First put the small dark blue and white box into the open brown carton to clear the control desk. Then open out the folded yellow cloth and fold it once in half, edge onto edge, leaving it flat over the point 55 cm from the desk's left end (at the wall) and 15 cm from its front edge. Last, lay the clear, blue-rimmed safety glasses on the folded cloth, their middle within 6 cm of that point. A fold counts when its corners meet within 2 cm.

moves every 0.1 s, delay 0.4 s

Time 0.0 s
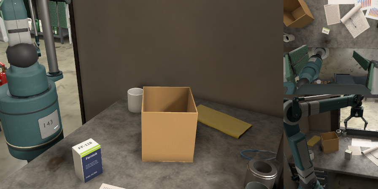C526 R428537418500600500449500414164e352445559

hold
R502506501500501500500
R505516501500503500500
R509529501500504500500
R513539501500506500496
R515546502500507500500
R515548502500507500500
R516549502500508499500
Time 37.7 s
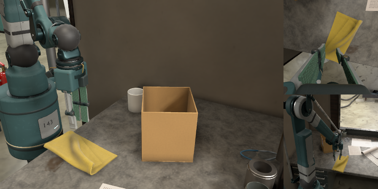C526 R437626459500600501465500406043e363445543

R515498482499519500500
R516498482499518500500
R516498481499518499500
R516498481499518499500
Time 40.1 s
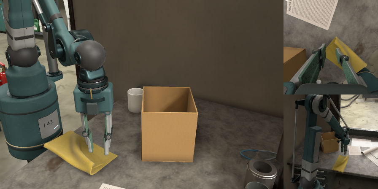C526 R459633428500600500400500500040e386452515

R500514500500500500500
R500508500
hold
hold
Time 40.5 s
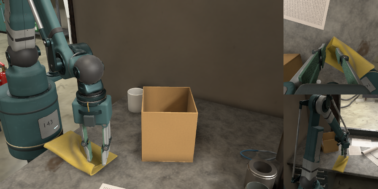C526 R457643429500600500400500507040e391455509

R500501500500500500460
hold
hold
hold
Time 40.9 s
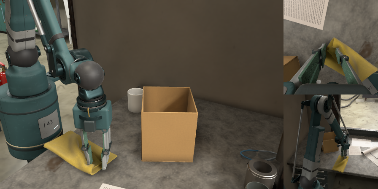C526 R457646429500600500400500507040e393457507

hold
hold
hold
hold
hold
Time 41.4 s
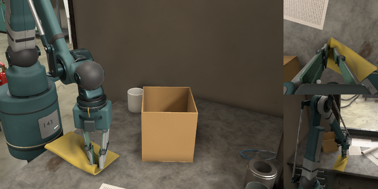C526 R457646429500600500400500507011e393457507

hold
R499490501500496500500
R498479502500491500500
R497471503500487500500
R499468504500485500500
R506475511500488500500
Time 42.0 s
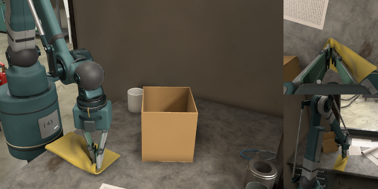C526 R457646429500600500400500507003e393457506

R514486518500492500500
R516496519500496500500
R514501516500498499500
R508503508
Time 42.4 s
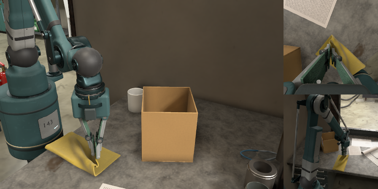C526 R457635430500600500401500489003e386452515

R502501503
hold
hold
hold
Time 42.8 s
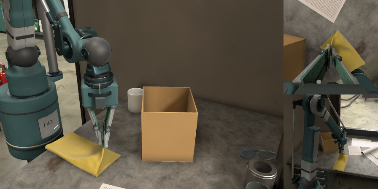C526 R463631438499600499402499482003e385451520

R506508503
R512516507
R514520508
R512521508
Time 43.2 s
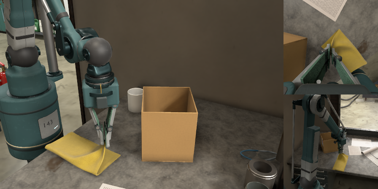C526 R463632438500600500402500482003e385451520

R509521505
R504517502501500500540
R501509500501500500540
R500503500501500500540
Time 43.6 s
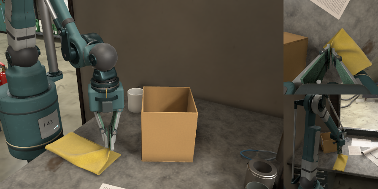C526 R467638441500600499402500482003e390453517

R500500501500500499540
R501500500500499499540
R500500500500499500540
R500500499500500500537
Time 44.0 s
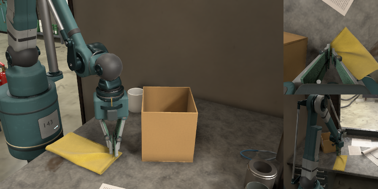C526 R470645442499600500402499482003e396456512

hold
hold
hold
hold
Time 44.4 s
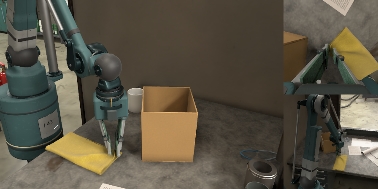C526 R470645442500600500402500482026e396456512

hold
R499494500
R498489500
R496492500
R496500499
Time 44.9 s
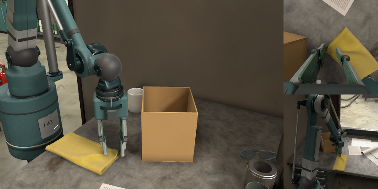C526 R470645442500600500402500482045e396456512

R497508499
R499513500
R500512500
R500507500
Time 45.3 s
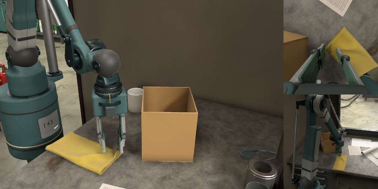C526 R469642442500600500402500482045e394454515

R502503500
R504501501
R504501501
R502501500
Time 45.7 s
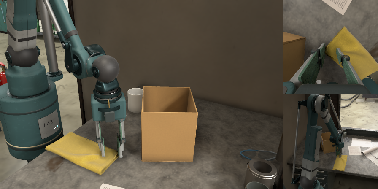C526 R468647442500600500402500482045e396456512

hold
hold
R501492500
R501482500
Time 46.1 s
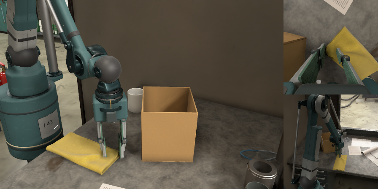C526 R469647442500600500402500482045e397456511

R500471500
R500463500
R500460501
R501463500
R501471500
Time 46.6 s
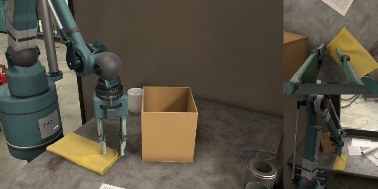C526 R469643442500600500402500482045e395455514

R500480500
R500490500
hold
hold
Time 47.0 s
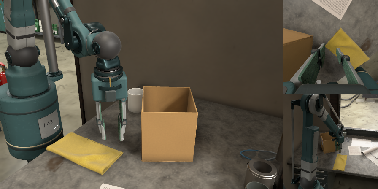C526 R470626442500600500402500482045e384450524

hold
R494503501500497500500
R486506503500492500500
R478510506500488500500
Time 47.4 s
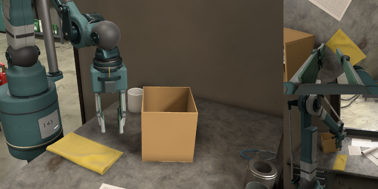C526 R470621442500600500402500482045e381449527

R473513507500485500500
R469514508500484501500
R468514508500483501500
R469514507500483501500
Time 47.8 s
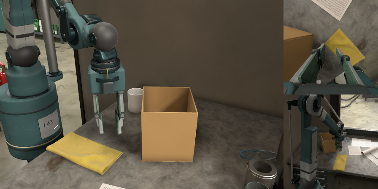C526 R467622443500600500403500476045e380449528

R472515507500484501500
R479516505500488501500
R486516503500492502500
R492518502500496502500
